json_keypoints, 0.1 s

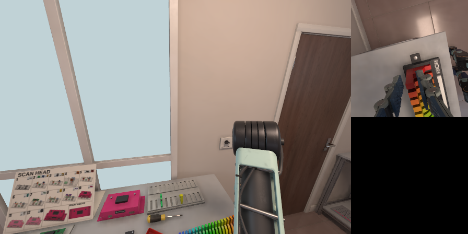R 388 -306 96, 0 0 -100, -100 1 0, 27. Base. Camera 12 117 757, 94 -18 -28, -19 -98 0
{"arm": {"points": [388.1, -306.2, 216.1, 411.9, -305.8, 96.2, 364.6, -305.5, 96.1]}, "base": [0.0, 0.0, 0.000]}

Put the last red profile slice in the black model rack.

{"arm": {"points": [388.4, -306.3, 221.6, 432.3, -306.0, 101.8, 345.1, -305.5, 101.5]}}
